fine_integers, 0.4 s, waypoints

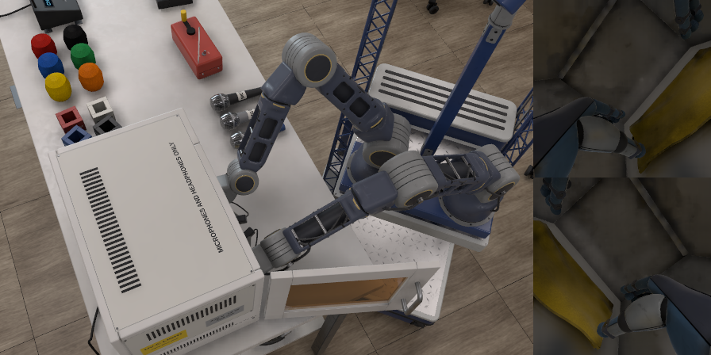R 598 -562 89, 33 -32 -89, 64 -62 46, 56, tips 15 16 107, 17 85 105, 3 84 106, -10 85 102. L 722 -435 91, 32 -33 -89, -62 63 -47, 51, tips 15 -18 106, 17 -81 107, 3 -83 105, -10 -85 103. Camera 1101 -214 1395, -48 -13 -87, -34 94 5
59814,-56151,8900,24802,10433,2530,5624,1487,1569,10679,1736,8507,10535,297,8399,10599,-1020,8491,10236,72217,-43549,9056,-10912,26726,-6607,5088,1453,-1825,10617,1720,-8066,10669,338,-8280,10535,-1020,-8451,10272

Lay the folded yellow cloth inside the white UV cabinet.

55939,-52261,10263,25910,10895,1930,8060,1314,-1026,10316,1738,8943,10381,301,8985,10536,-1016,8978,10226,68187,-39446,10281,-11243,27522,-4867,8060,1197,1090,10285,1737,-8891,10397,340,-8993,10546,-1016,-9030,10184
